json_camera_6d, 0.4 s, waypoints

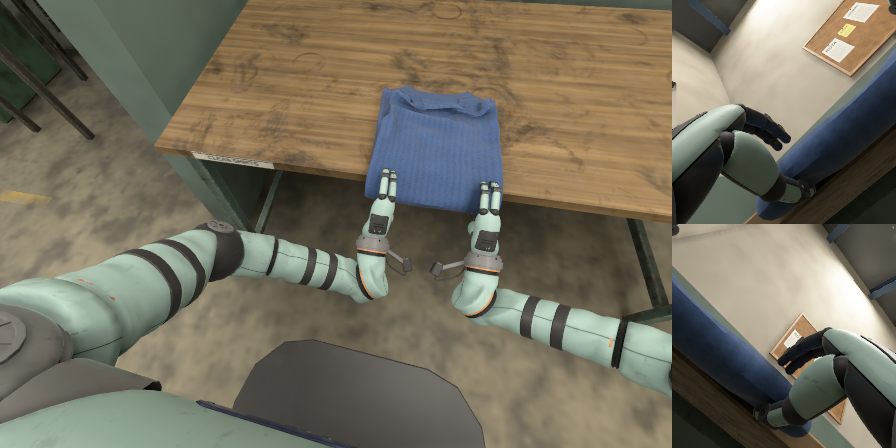R 289 -53 592, 20 -75 63, 0 -65 -76, 48, tips 13 9 105, 18 70 105, 4 70 105. L 109 -81 615, 20 -75 63, 0 64 77, 48, tips 13 -8 105, 17 -69 105, 3 -69 105. Base. Head 14 52. Camera 511, -4 -48 -88
{"right": {"position": [0.289, -0.053, 0.592], "rotation": [-0.979, -0.154, 0.134, -0.003, -0.646, -0.764], "gripper": 0.048, "thumb": [0.013, 0.009, 0.105], "index": [0.018, 0.070, 0.105], "middle": [0.004, 0.070, 0.105]}, "left": {"position": [0.109, -0.081, 0.615], "rotation": [0.979, 0.155, -0.129, -0.001, 0.642, 0.767], "gripper": 0.048, "thumb": [0.013, -0.008, 0.105], "index": [0.017, -0.069, 0.105], "middle": [0.003, -0.069, 0.105]}, "base": [0.000, 0.000, 0.000], "head": [0.243, 0.908]}

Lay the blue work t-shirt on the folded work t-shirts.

{"right": {"position": [0.288, -0.050, 0.586], "rotation": [-0.979, -0.154, 0.134, -0.003, -0.645, -0.764], "gripper": 0.036, "thumb": [0.013, 0.015, 0.105], "index": [0.018, 0.062, 0.105], "middle": [0.004, 0.062, 0.105]}, "left": {"position": [0.108, -0.078, 0.610], "rotation": [0.980, 0.154, -0.130, 0.000, 0.642, 0.767], "gripper": 0.036, "thumb": [0.013, -0.014, 0.105], "index": [0.017, -0.061, 0.105], "middle": [0.003, -0.062, 0.105]}, "base": [0.000, 0.000, 0.000], "head": [0.242, 0.908]}
